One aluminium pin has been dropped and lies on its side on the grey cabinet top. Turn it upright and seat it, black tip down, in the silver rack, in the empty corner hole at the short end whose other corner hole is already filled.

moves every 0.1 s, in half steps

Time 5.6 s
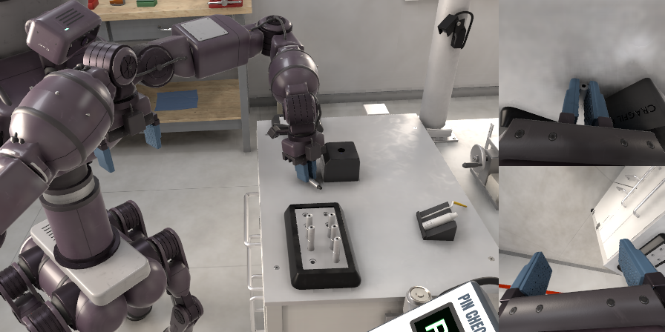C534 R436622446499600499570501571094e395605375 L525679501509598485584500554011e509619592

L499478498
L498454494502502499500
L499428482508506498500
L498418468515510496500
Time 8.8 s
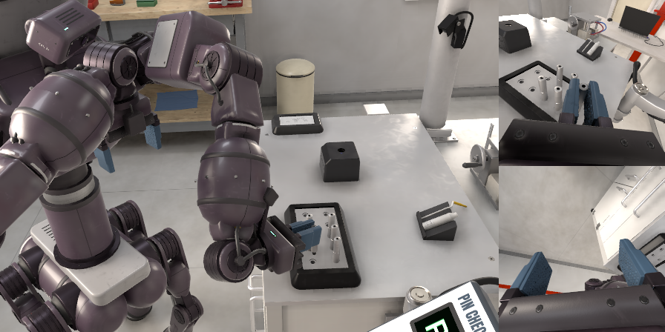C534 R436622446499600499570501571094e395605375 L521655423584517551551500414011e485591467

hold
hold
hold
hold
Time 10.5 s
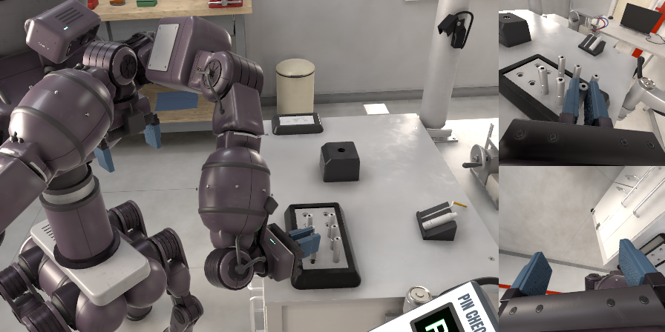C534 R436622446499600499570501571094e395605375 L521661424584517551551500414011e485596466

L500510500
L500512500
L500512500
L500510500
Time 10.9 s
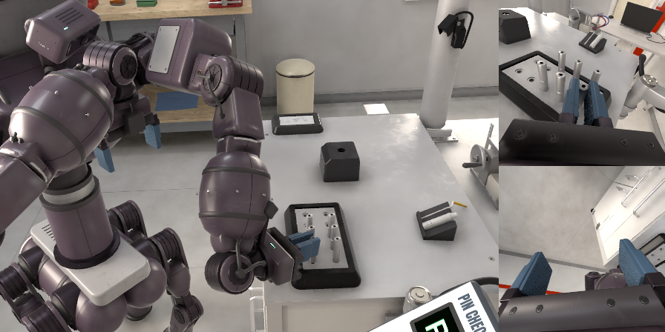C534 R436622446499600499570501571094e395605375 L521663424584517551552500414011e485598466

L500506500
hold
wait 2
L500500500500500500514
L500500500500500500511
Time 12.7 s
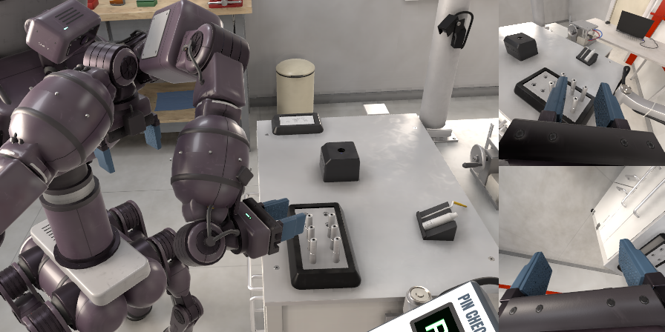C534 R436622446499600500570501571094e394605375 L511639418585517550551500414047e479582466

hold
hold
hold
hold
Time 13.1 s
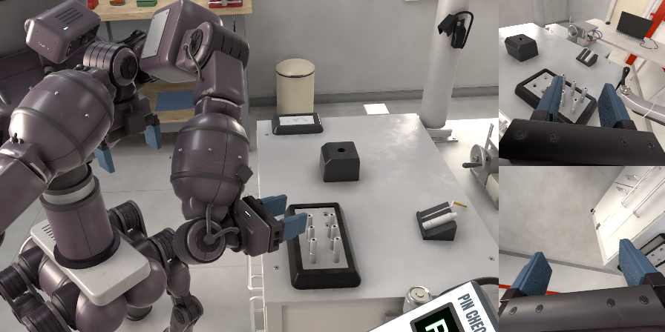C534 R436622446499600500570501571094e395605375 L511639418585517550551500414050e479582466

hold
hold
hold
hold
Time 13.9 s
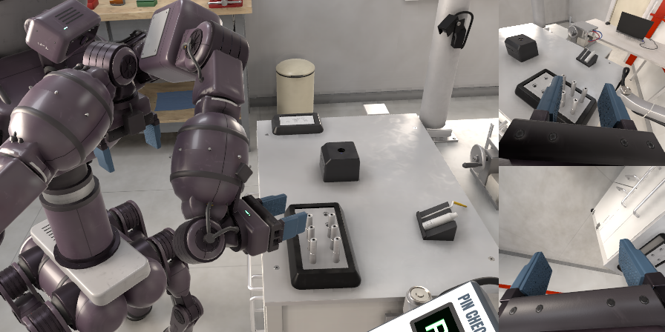C534 R436622446499600499570501571094e395605375 L511639418585517550551500414050e479581466

hold
hold
hold
hold
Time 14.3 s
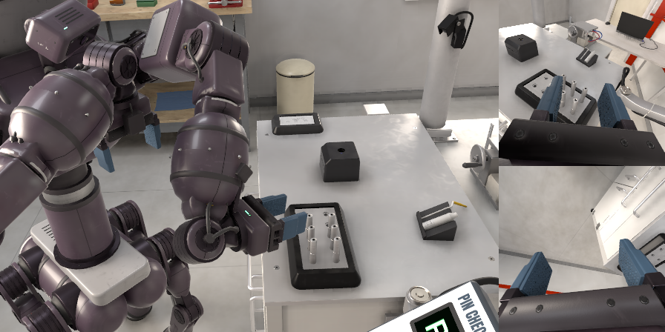C534 R436622446499600499570501571094e395605375 L511639418585517550551500414050e479581466

done
